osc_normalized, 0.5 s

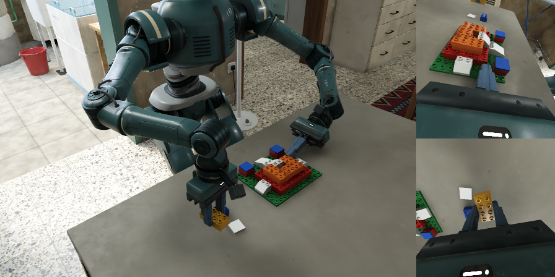R 542 -368 66, 1 -1 -100, 13 -99 1, 30. L 470 -11 21, -1 -91 -41, -100 1 -1, 0. Base. Camera 952 -687 626, -66 50 -56, 63 78 -4

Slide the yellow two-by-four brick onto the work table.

[0.014, -0.154, -0.244, 0.010, 0.009, -0.189, 0.98, 0.000, 0.000, 0.000, 0.000, 0.000, 0.000, 1.00, 0.000, 0.000, 0.000]
